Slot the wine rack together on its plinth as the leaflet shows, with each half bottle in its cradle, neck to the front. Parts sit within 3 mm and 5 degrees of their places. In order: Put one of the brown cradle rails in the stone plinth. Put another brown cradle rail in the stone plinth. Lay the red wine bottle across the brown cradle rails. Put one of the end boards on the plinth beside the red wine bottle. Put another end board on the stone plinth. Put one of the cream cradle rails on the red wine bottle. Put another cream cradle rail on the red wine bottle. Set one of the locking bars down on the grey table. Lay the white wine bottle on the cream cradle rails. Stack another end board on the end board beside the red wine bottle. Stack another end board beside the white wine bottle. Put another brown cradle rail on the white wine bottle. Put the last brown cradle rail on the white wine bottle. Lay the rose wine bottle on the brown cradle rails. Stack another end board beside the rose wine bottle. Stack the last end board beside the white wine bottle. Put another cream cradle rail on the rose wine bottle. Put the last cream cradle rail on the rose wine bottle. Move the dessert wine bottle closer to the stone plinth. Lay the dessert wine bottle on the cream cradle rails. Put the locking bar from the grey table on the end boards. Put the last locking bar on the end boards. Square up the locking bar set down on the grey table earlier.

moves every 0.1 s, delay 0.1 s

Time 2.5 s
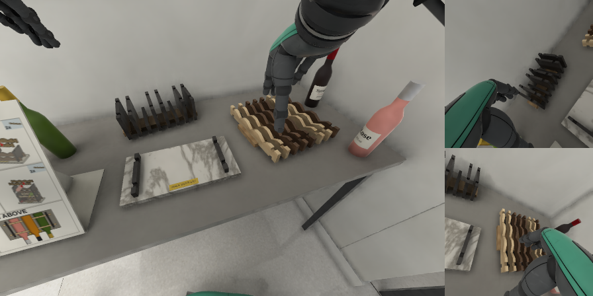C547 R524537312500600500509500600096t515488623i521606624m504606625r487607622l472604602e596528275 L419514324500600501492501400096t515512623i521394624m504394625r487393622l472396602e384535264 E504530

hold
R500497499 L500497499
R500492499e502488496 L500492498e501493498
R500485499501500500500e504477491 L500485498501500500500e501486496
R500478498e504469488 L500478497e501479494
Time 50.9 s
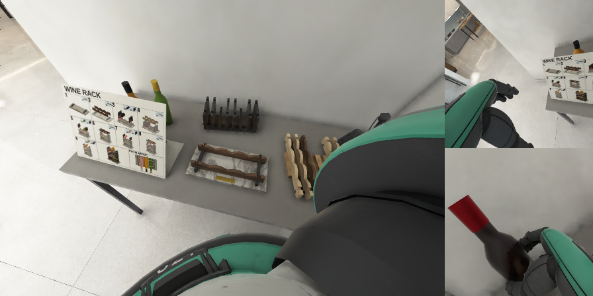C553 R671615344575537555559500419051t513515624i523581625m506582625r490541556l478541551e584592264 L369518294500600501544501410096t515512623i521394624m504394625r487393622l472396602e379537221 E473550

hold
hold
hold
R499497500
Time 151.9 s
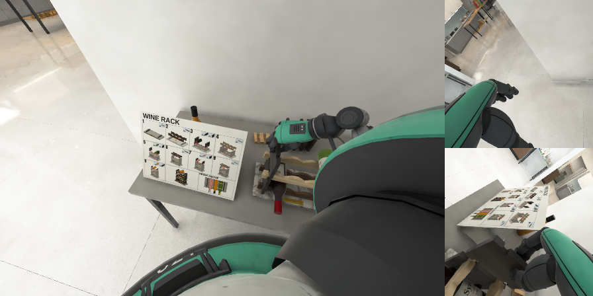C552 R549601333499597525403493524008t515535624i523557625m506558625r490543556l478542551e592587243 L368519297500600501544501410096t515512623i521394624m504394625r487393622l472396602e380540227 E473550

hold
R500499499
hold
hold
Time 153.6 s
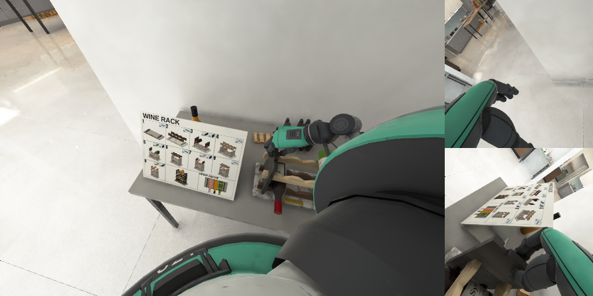C552 R549607332500597524403494524008t515534624i523558626m506558625r490543556l478542551e591587242 L368519297500600501544501410096t515512623i521394624m504394625r487393622l472396602e380540227 E473550

Rt499500500i500499500m500499500
Rt500499500i500501500m500501500
Rt500499500i500502500m500502500
Rt500498500i500503500m500503500
Rt500498500i500503500m500503500
Rt500495500i500505500m500505500r500498503l501498502
Rt501496500r500497504l500499503
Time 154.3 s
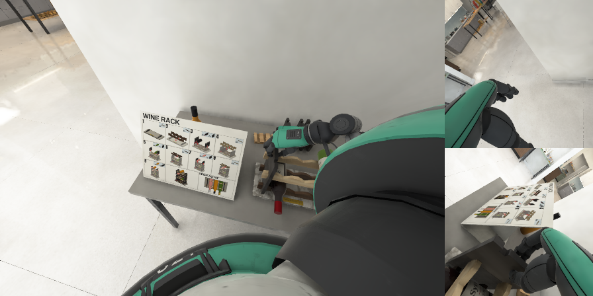C552 R549607332500597524403494524014t514532625i523561626m506561625r490543556l478542551e591587242 L368519297500600501544501410096t515512623i521394624m504394625r487393622l472396602e380540227 E473550

Rt501498500r500498507l501498505
Rl500499504
R500492501r500500504
R502478502l500500502e502501510
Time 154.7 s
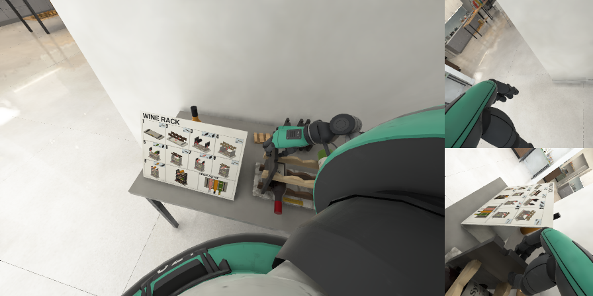C552 R549607332500597524403494524022t515528625i523565626m506565625r490540563l478540556e591587242 L368519297500600501544501410096t515512623i521394624m504394625r487393622l472396602e380540227 E473550

R509470510t500501500i500499500m500499500r500500502
R519472523500499499500l501500502
R527479534500498499500t500501500
R531487540500497499500
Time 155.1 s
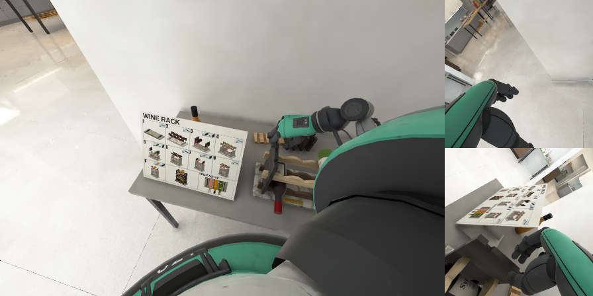C552 R553597337500597525403494523020t515529625i523564626m506564625r490540565l478540558e594587250 L368519297500600501544501410096t515512623i521394624m504394625r487393622l472396602e380540227 E473550

R531498542501497499500l500499501
R528510541501497499500
R525521540501497498500
R524527539
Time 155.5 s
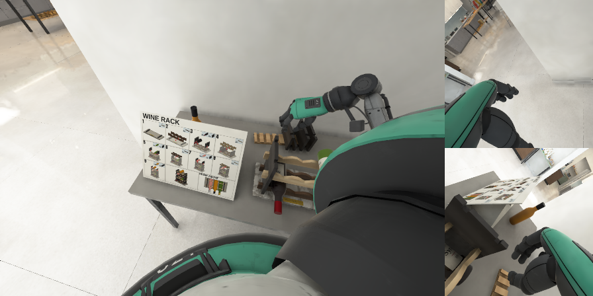C552 R565596353500597525402495519020t515529625i523564626m506564625r490540566l478539560e599582265 L368519297500600501544501410096t515512623i521394624m504394625r487393622l472396602e380540227 E473550

R523530538501498498500
R522532537501497499500
R522532538501497499500
R522532538501498498500
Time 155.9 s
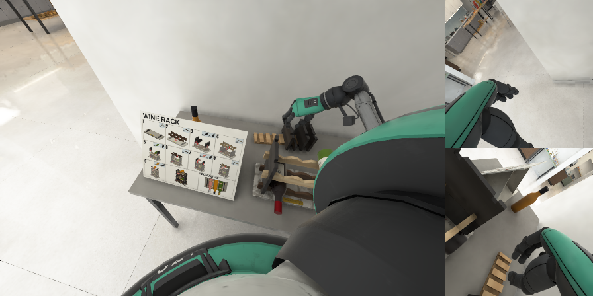C552 R575608370501597525401497515020t515529625i523564626m506564625r490540566l478539560e599578277 L368519297500600501544501410096t515512623i521394624m504394625r487393622l472396602e380540227 E473550

R521531537501498498500
R520531536501497498500
R518527532
R515522526502498498500
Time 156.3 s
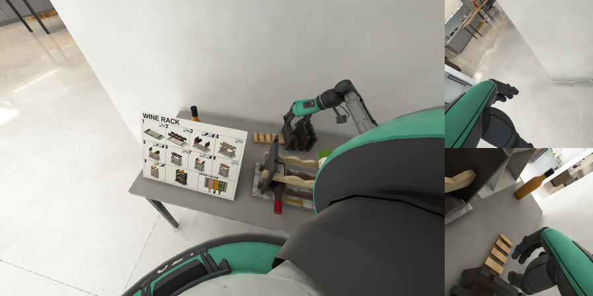C552 R585621385501597525401499511020t515529625i523564626m506564625r490540566l478539560e595573293 L368519297500600501544501410096t515512623i521394624m504394625r487393622l472396602e380540227 E473550

R509514516
R503507507
hold
R499500499500500500500
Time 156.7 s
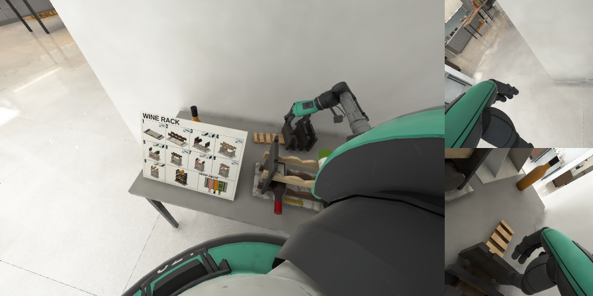C552 R589627393502597526400500510020t515529625i523564626m506564625r490540566l478539560e589567304 L368519297500600501544501410096t515512623i521394624m504394625r487393622l472396602e380540227 E473550

hold
hold
R500506502
R500512502
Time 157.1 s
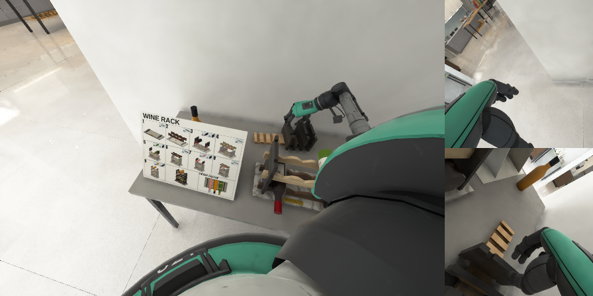C552 R589627393502597526400500510020t515529625i523564626m506564625r490540566l478539560e589567304 L368519297500600501544501410096t515512623i521394624m504394625r487393622l472396602e380540227 E473550

R500516501
R500516500
R500514500
R499510500
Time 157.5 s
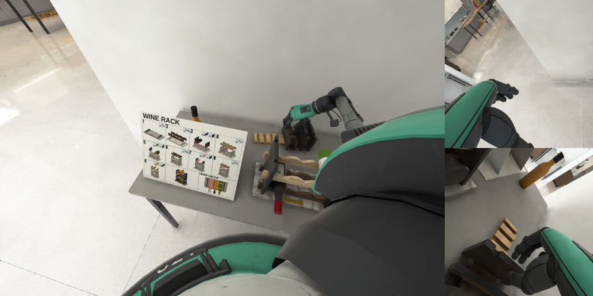C552 R589634393502597526400500510020t515529625i523564626m506564625r490540566l478539560e586566307 L368519297500600501544501410096t515512623i521394624m504394625r487393622l472396602e380540227 E473550

R499506500
hold
R501500500
hold
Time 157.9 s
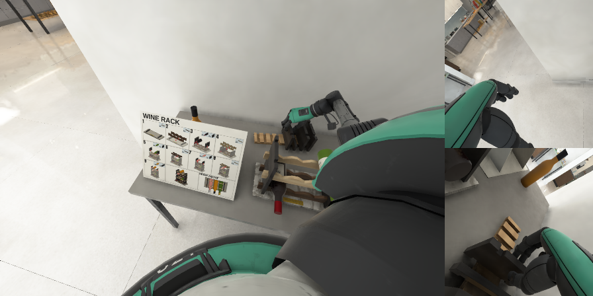C552 R589637393502597526400500510020t515529625i523564626m506564625r490540566l478539560e584566309 L368519297500600501544501410096t515512623i521394624m504394625r487393622l472396602e380540227 E473550

Rt500506500i500494500m500495500
hold
Rt500506500i500494500m500495500
Rt500506500i500495500m500495500
